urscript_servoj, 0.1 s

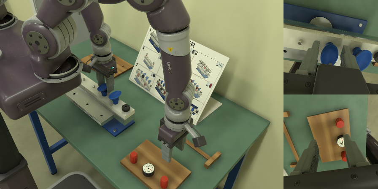R joints 64 36 34 99 0 10 -154, 210 -495 173, 0 0 -100, -100 0 0, 50. L joints -53 34 45 84 0 16 53, 279 -98 161, 0 1 -100, 1 -100 -1, 44. Torso joints 936. Base. Camera -219 -786 838, 54 53 -65, 70 -71 0
servoj([1.1148, 0.6333, 0.6015, 1.7238, 0.0068, 0.1813, -2.6961]) # right
rq_move(120) # right
servoj([-0.9179, 0.5975, 0.7928, 1.4707, -0.0025, 0.2841, 0.9306]) # left
rq_move(135) # left
set_torso([0.936])
set_base([0.000, 0.000, 0.0000])

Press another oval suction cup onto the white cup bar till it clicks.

servoj([1.1145, 0.6332, 0.6017, 1.7241, 0.0062, 0.1810, -2.6953]) # right
servoj([-0.9152, 0.5947, 0.7950, 1.4722, -0.0058, 0.2757, 0.9311]) # left
rq_move(126) # left
set_base([0.000, 0.000, 0.0001])
